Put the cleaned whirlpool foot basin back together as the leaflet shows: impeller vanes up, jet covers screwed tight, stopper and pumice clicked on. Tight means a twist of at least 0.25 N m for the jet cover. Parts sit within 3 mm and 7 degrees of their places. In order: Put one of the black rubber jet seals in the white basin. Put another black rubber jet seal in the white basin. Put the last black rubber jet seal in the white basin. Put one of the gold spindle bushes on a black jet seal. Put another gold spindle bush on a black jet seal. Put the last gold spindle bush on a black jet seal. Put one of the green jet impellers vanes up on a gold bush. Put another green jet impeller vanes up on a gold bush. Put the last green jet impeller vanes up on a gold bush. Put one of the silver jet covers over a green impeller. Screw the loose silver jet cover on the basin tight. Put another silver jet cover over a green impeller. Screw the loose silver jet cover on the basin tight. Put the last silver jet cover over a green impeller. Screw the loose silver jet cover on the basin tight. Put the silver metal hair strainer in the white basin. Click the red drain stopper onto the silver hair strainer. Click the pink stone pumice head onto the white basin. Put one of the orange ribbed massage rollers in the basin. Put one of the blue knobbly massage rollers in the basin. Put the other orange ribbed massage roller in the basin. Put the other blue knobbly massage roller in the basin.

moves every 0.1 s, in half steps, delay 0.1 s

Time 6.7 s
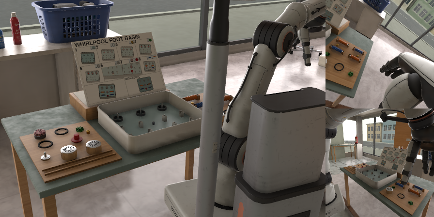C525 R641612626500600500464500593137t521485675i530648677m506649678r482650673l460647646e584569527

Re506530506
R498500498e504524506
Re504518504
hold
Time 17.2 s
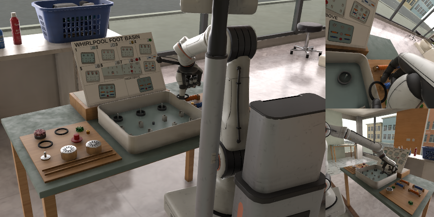C525 R521665640500600500526500597029t523532658i524601658m509563592r486560582l469559574e552570515

R403504489500534500500
R399506487498534500500
R399512485498534500500
R401518485498532500500
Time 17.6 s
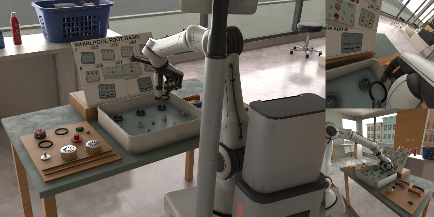C525 R502666638500600501548499588029t523532658i524601658m509563592r486560582l469559574e545571521

R403526487498530500500
R409536488498528502500
R437544490498520502500
R466548494498512502500
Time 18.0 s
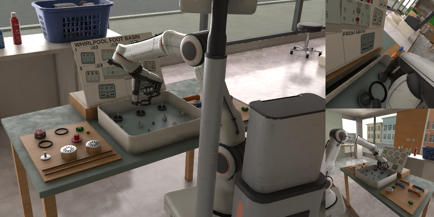C525 R480674635501600501567499574029t523532658i524601658m509563592r486560582l469559574e528580534

R488536497498506502500
R500520498
R504508498
R504506498
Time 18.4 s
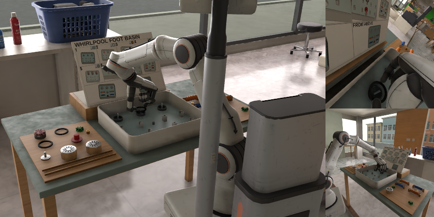C525 R478679634500600500569500572029t523532658i524601658m509563591r486560582l469559574e525582536

hold
R502498500
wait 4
R504498500
hold
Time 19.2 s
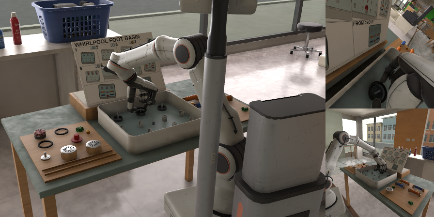C525 R478680634500600500569500572029t523532658i524601658m509563592r486560582l469559574e525582536

R504498500500502500500
hold
hold
hold
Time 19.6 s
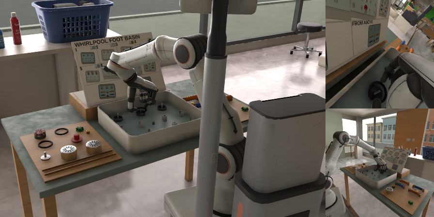C525 R478680634500600500570500571029t523532658i524601658m509563592r486560582l469559574e525582536

hold
R502500498
R502504498
R502508498
R502512498
R502512498
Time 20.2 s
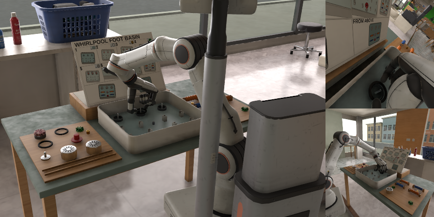C525 R478682634500600500570500571029t523532658i524601658m509563591r486560582l469559574e525582536

R504510498
R504508500
R502508500
hold
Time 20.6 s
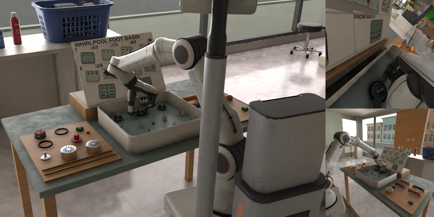C525 R478684634500600500570500571029t523532658i524601658m509563592r486560582l469559574e525583537

R502500498
hold
hold
Ri500498499
R502496500t500501500i500499500
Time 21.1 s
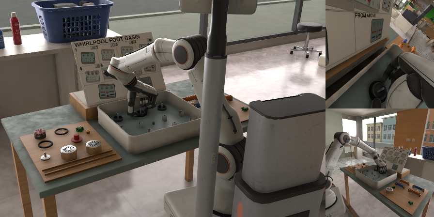C525 R478685634500600500570500571029t523532657i524601658m509563592r486560582l469559574e524583537

Rt500499501i500500501
R502492500t498498503i500501503
R500472498500498500500i499503505
R493450492500496502500i499503504m500499506r500498504l501498503
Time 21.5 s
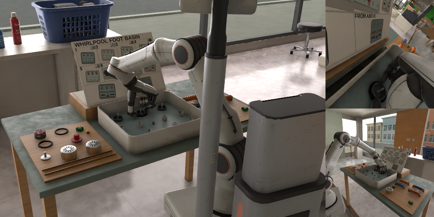C525 R478683634500600500570500572031t522530660i523602660m509563592r486560582l469559574e525582536

R475434480502494502500t499499501i499502502m500499510r501496505l501497505
R454428467502494502500m500499510r500498508l501497505
R437440452502492502500t500498501m500500507r500500506l501498504
R426456441502490502500t502499501i500501500r500501505l500500502
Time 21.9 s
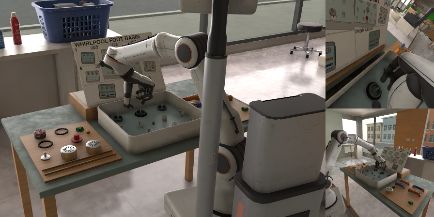C525 R470670629498600501567500575033t520529661i522604663m509562602r486557589l470555580e526580531

R419468435500490502500m500500502r500500503l500500503
R417476436500490502500t501500500r500500503
R417484438500490504500m500500501l500500502
R415488438500488504500l500501502
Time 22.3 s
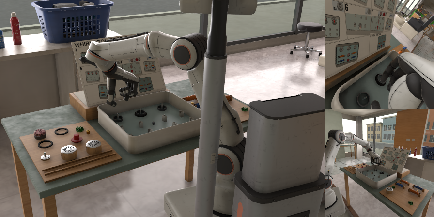C525 R452663615497600503561499579034t522528662i522605663m509562605r486557593l470555583e521580526

R415492436500488504500
R417494436502488506500
R417498438502488506500
R417500438500488504500
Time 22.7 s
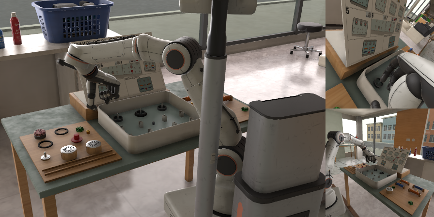C525 R435662603495600504554499584034t522528662i522605663m509562605r486557594l469556585e515582523

R415504436500488504500
R415504438500488506500
R417508438500490506500
R417514438500490506500
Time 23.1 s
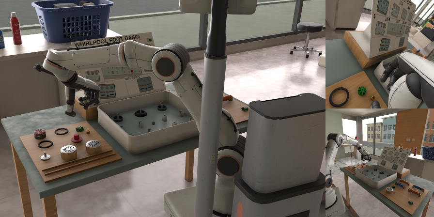C525 R413663587492600505546499589034t522528662i522605663m509562605r486557594l469556585e504589519

R418522440500488506500
R420530441500488506500
R426544447500490506500
R437558452500492504500
